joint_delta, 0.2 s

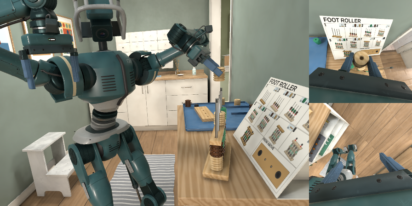R joints 17 119 19 123 -45 102 -141, 259 -326 346, 0 0 -100, 0 -100 0, 110. L joints 118 35 -94 113 -111 96 93, 510 148 318, 69 23 -68, 31 -95 0, 40. Torso joints 406. Base. Camera 841 -560 408, -66 71 -25, 74 67 -7

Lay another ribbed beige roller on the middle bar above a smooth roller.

R500499499501499499501500 L478408490428483502535461 T501
